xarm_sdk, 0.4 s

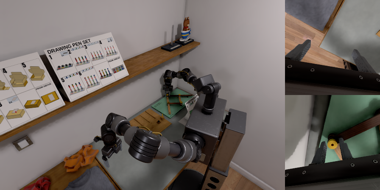R 544 -627 65, 0 0 -100, -97 -24 0, 33. L 447 448 360, 0 0 -100, 0 -100 0, 110. Base. Camera 7 826 1201, 42 -69 -59, -87 -49 -4
right.set_servo_cartesian([543.6, -626.6, 65.2, 179.8, -0.1, -76.2])
right.set_gripper_position(257)
left.set_servo_cartesian([446.5, 448.1, 360.5, 180.0, 0.0, 0.0])
left.set_gripper_position(850)
base.move(0.0, 0.0, 0.0)

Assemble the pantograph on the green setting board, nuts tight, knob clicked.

right.set_servo_cartesian([543.8, -626.6, 64.9, 179.7, -0.1, -76.6])
right.set_gripper_position(215)
left.set_servo_cartesian([446.7, 448.4, 360.3, 180.0, 0.0, 0.0])
base.move(-0.1, 0.0, 0.0)
